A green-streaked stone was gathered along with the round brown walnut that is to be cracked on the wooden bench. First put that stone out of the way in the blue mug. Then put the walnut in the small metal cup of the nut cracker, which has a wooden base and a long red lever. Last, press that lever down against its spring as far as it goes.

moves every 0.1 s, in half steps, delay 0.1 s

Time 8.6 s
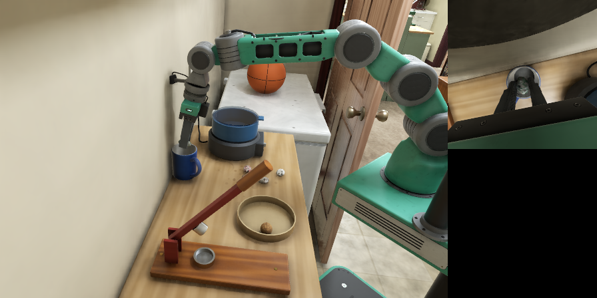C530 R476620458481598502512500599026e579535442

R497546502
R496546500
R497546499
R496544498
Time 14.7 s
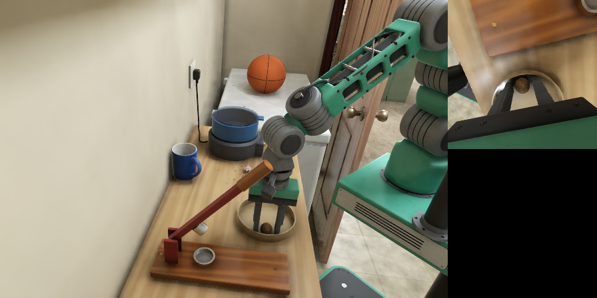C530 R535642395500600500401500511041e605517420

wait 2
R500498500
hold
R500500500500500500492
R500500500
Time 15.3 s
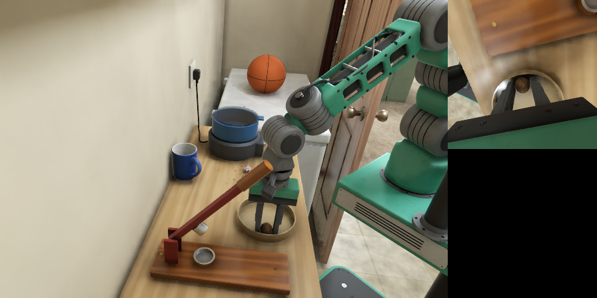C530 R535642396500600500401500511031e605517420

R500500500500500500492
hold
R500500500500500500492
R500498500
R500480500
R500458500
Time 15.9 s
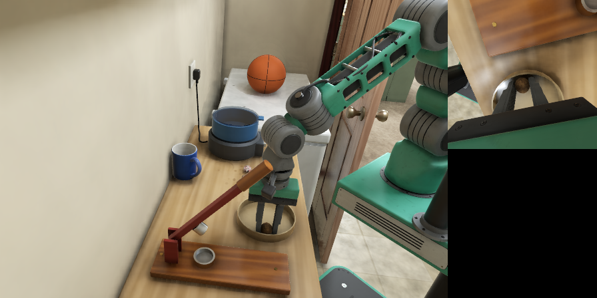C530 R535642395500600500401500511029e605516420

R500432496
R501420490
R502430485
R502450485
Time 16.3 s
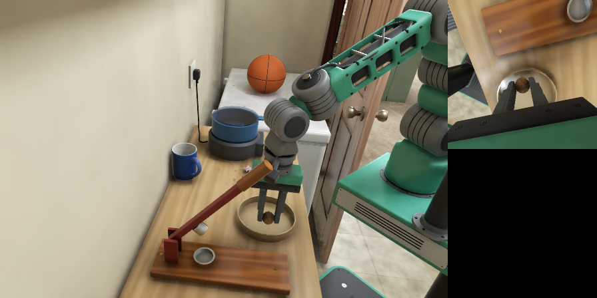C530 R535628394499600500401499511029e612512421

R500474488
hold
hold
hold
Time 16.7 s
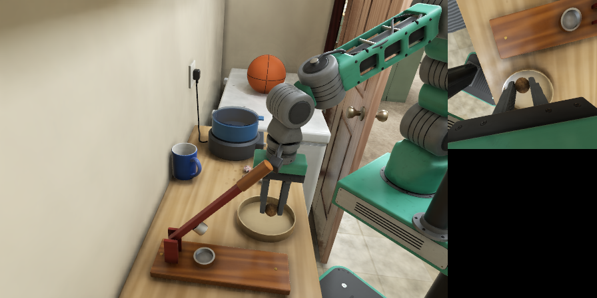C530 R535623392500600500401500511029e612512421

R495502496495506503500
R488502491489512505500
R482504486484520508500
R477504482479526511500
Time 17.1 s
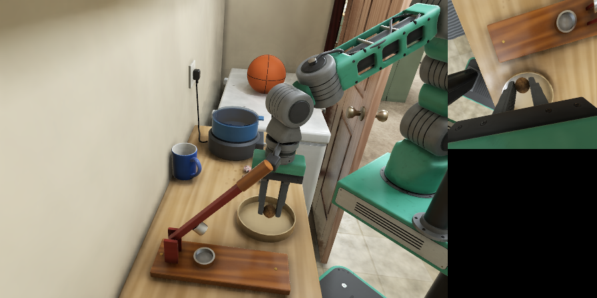C530 R533624391496600494402498519029e612512422

R473506479475528513500
R471506480475530513500
R471506480475530513500
R471506480476530515500
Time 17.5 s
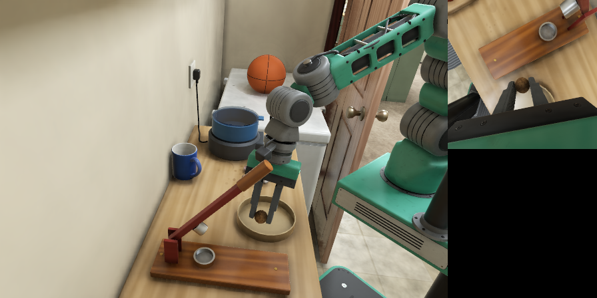C530 R527625386485597480409494540029e613511425

R471504480476528515500
R470504481476528515500
R463508478475530513500e492500503
R454510475475530513500e480506498
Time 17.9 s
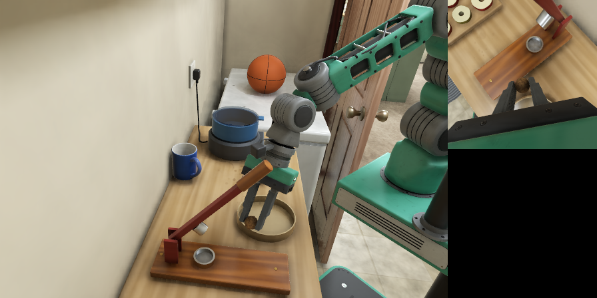C530 R521627382470590469420494559029e613512426

R438512468475528513500e468514494
R427514465476528515500e460524489
R425514467478526514500e458526486
R433516468481524512500e460526485
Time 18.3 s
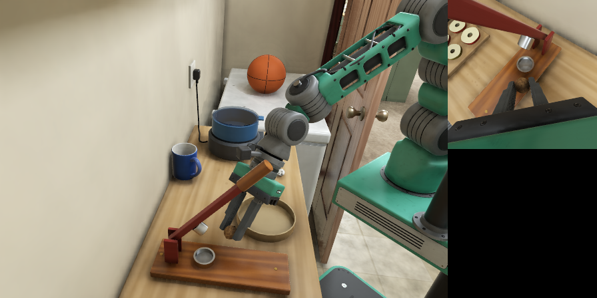C530 R507629376456581462433499574029e605516424

R447522472489514509500e462526484
R461526475496506505500e464526484
R475526483e471522487
R488522489e481514493
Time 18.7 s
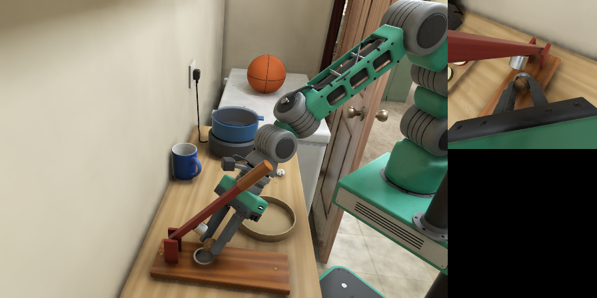C530 R498634371451578461438500579029e598521421

Re491508496
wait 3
R500500500500500500514
R500500500500500500511
hold
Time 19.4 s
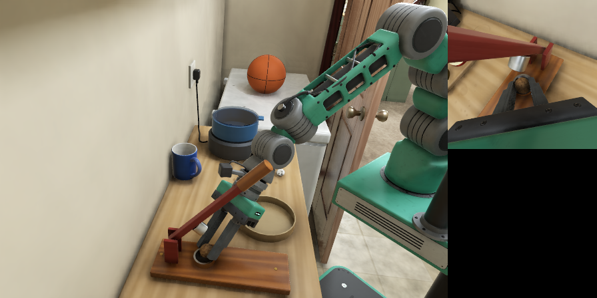C530 R498636370451578461438500579029e597522420

hold
hold
hold
R507494507
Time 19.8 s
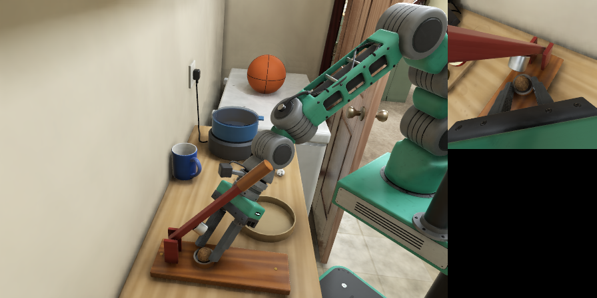C530 R498636370451578461438500579040e597522420

R519484516
R532470529501502497500
R544462541503504493500
R544462544508508486500
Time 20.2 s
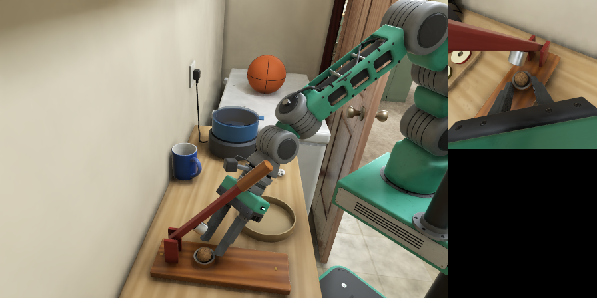C530 R502631374451578462439500579040e604517423

R540468541513514475500
R535472537516518469492
R536474534518520468500
R536472534518520468500
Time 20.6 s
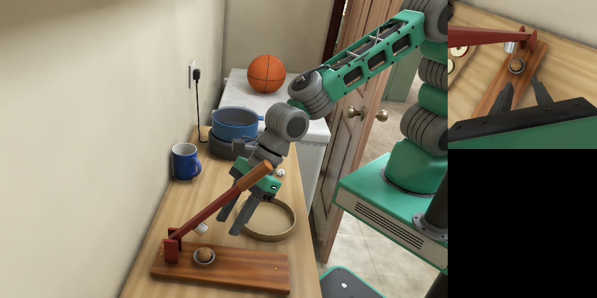C530 R510626381459587471446503584040e610513424

R534468533518518468500
R532466532515518467492
R530466529515520467500
R530456521514522470492
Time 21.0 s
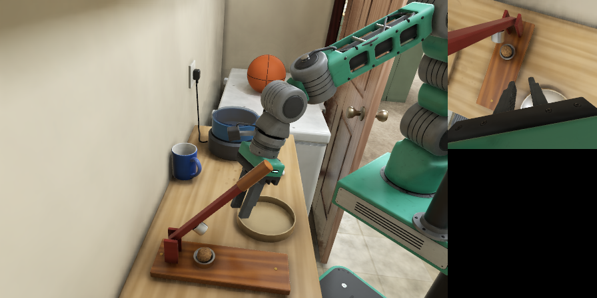C530 R517619389479597487460504591025e611511423

R532438513513524475500
R534418502508526483493
R530404488504526488500
R524394478504528491496
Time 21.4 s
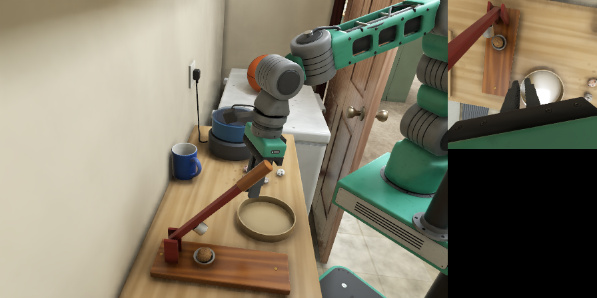C530 R524605391492600496476502597010e614509423

R521390473504528491500
R520388471502528492497
R520388471502528492500
R507394462502528492500
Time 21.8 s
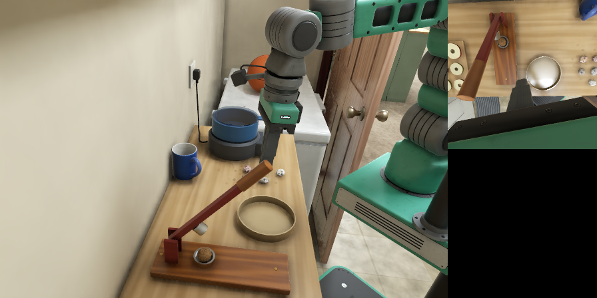C530 R528583386496600498496501600000e617508422

R483410450503526493500
R453442440501518494500
R430478433
R428506441
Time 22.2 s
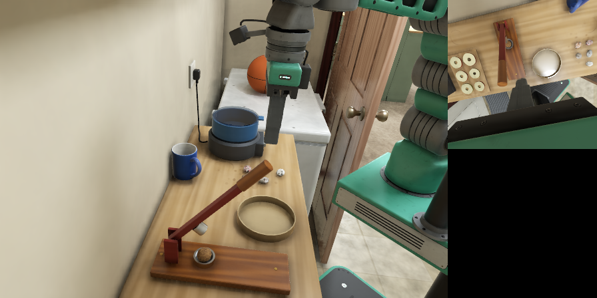C530 R523567375500600500511500599000e603514414

R443514458
R465510474
hold
R495502496
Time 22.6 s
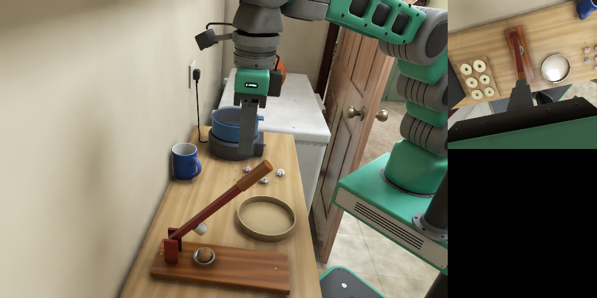C530 R513569368500600500511500599000e594522408

R500500500500502500500
R500500500
hold
R500502500
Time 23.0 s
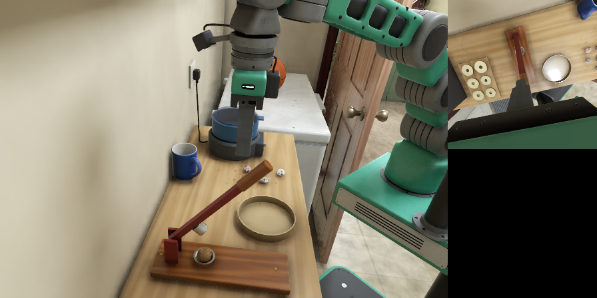C530 R513569368500600500512500599000e593523408

R506518499500498500500
R514538496
R528552496501498502500
R543556497
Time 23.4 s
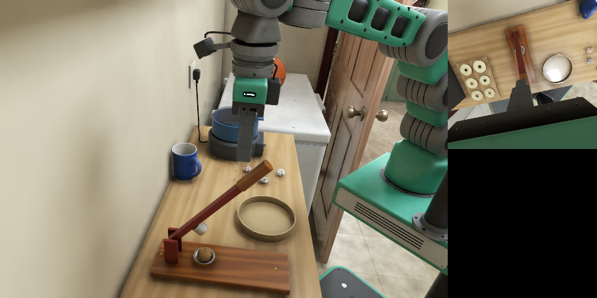C530 R514574367500600500511500599000e597520409

R556562496
R564572493
R561578493
R558580495
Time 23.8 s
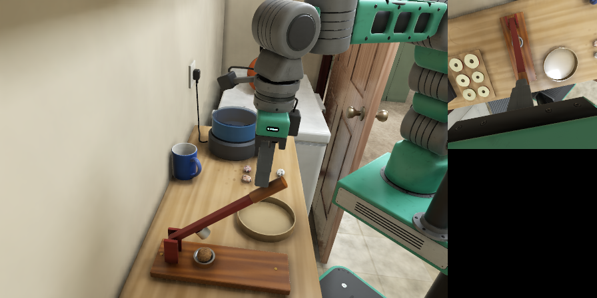C530 R524586366499600500511500599000e605515412

R550582497499500498500
R544586499
R536582497
R526572496
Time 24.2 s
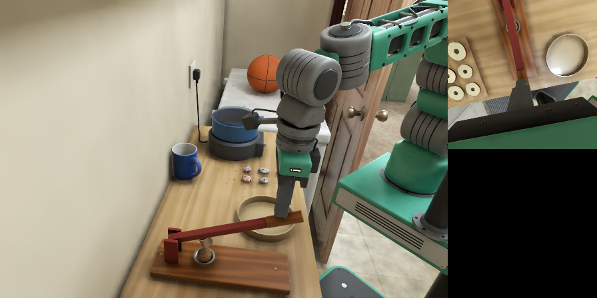C530 R535603365500600500511500599000e611512413

R517556497
R511544498
R507536500
R504534500
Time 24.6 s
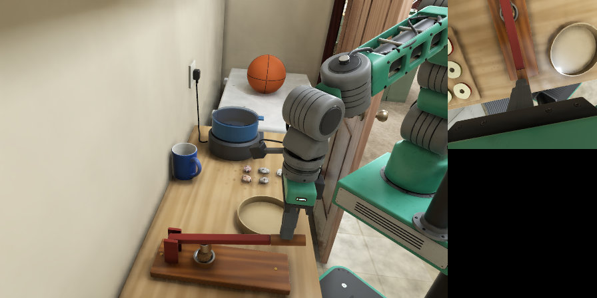C530 R539616364500600500511500599000e611513412

R504532500
R506534501
R506534501
hold
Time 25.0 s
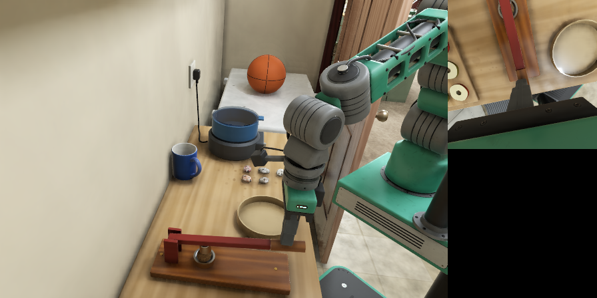C530 R539619364499600499511501599000e610514412

R506532501
hold
hold
R503512501
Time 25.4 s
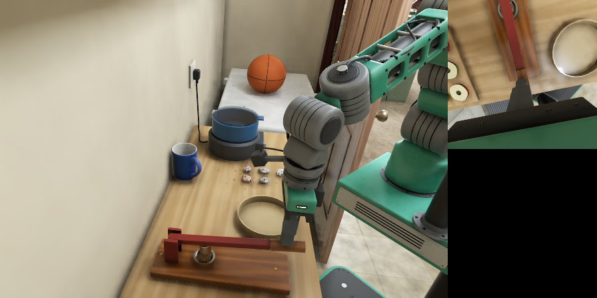C530 R539619364500600499511501599000e610514412

R498488501
R490454504
R482420504
R470402505
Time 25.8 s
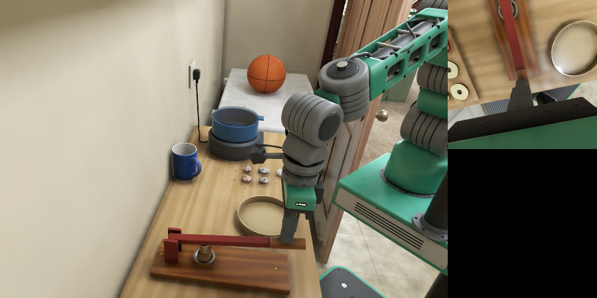C530 R538613365500600500511500599000e611513413

R463404502
R453406501
R447408505
R439412507
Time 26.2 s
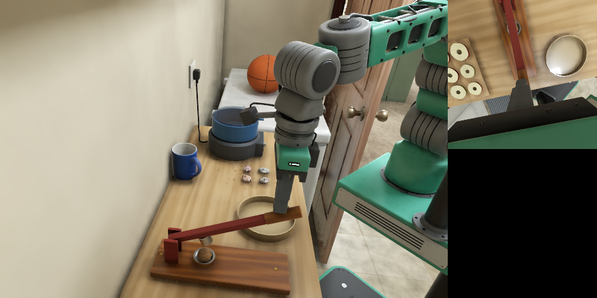C530 R530593365500600500511500599000e608513413

R434418508500500500540
R443418507500500500540
R462414507500500500540
R495406503500500500540
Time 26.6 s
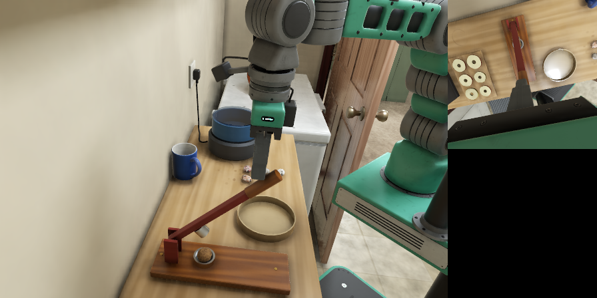C530 R518576367500600500511500599000e599518410

R522406498500500500540
R529422498500500500540
R521448499500500500540
R511474498500500500540
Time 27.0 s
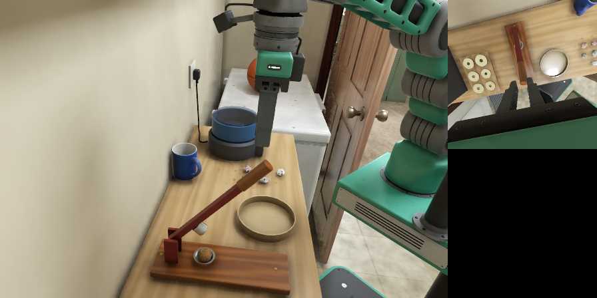C530 R521559367500600500511500599031e600518409

R504492500500500500540
R501500502502500499540
R500500500502500499540
R500500500500500500540
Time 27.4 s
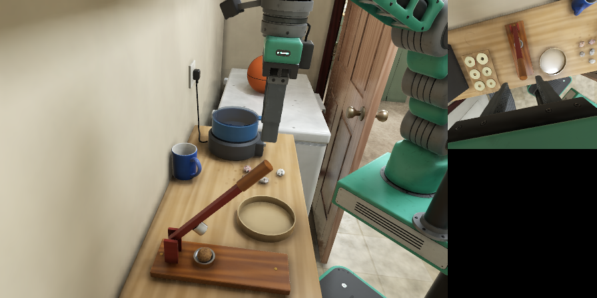C530 R522557367500600500511500599062e600518409

R500500500498500501539
hold
hold
hold
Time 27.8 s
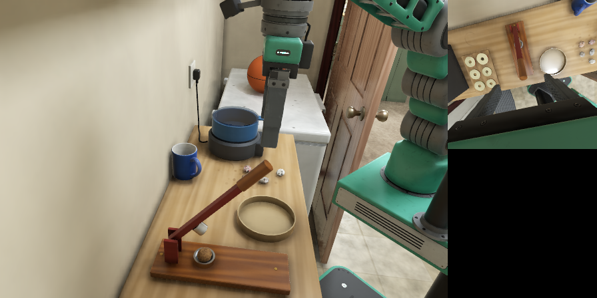C530 R522557367499600500511500599103e600518409

hold
hold
hold
hold
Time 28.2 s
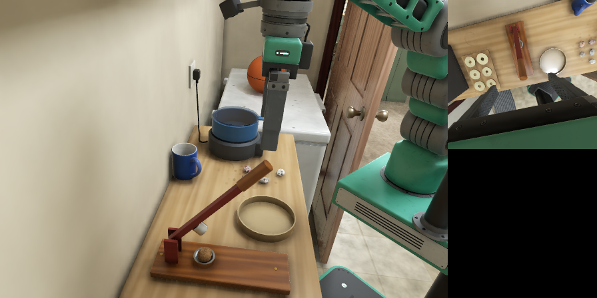C530 R522557367500600500511500599110e600518409

hold
hold
hold
hold
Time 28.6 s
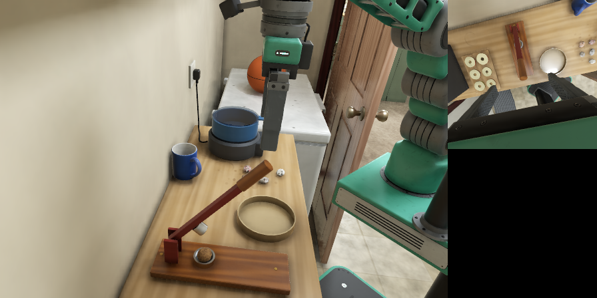C530 R522557367500600500511500599110e600518409

hold
hold
hold
hold
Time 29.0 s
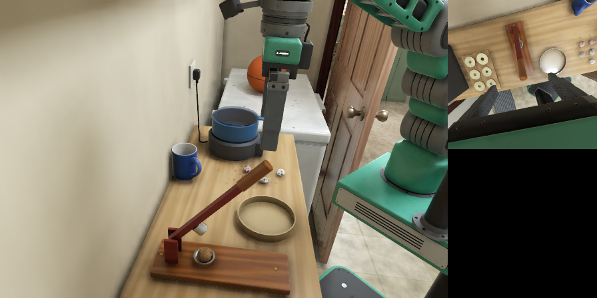C530 R522557367500600500511500599110e600518409

done
